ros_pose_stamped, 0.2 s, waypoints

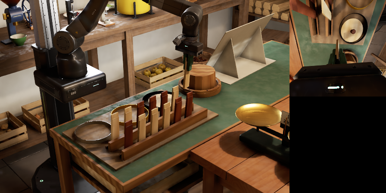R 603 263 195, -7 -2 -100, -98 -19 7, 9. Base. Camera 1838 -976 936, -70 56 -45, 64 77 -4
pose: {position: {x: 0.6034, y: 0.2632, z: 0.1947}, orientation: {x: 0.772, y: -0.634, z: -0.023, w: 0.030}}
gripper: {position: 0.0091}
base: {forward: 0.0000, left: 0.0000, turn_left: 0.000}

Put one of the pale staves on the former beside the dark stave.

pose: {position: {x: 0.5516, y: 0.2971, z: 0.1927}, orientation: {x: 0.799, y: -0.600, z: -0.026, w: 0.033}}
gripper: {position: 0.0000}
base: {forward: -0.0001, left: 0.0001, turn_left: 0.000}
